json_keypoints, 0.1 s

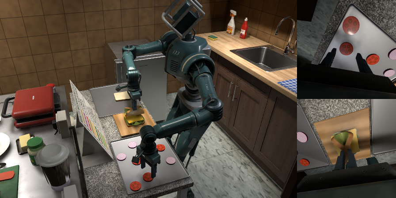R 387 133 114, -1 -1 -100, 10 -100 1, 11. L 410 560 50, 0 0 -100, 43 -90 0, 62. Base. Camera 601 1332 915, -21 -83 -52, -97 24 0
{"right": {"points": [387.8, 133.5, 234.5, 385.5, 148.0, 114.4, 388.5, 117.6, 114.6]}, "left": {"points": [410.2, 559.8, 170.3, 427.6, 522.5, 50.3, 391.9, 596.7, 50.3]}, "base": [0.0, 0.0, 0.000]}

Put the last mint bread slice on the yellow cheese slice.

{"right": {"points": [388.3, 133.6, 230.2, 386.3, 148.2, 110.2, 389.3, 118.4, 110.3]}, "left": {"points": [410.2, 559.6, 170.4, 427.6, 522.3, 50.4, 391.9, 596.5, 50.4]}, "base": [-0.1, 0.2, 0.000]}
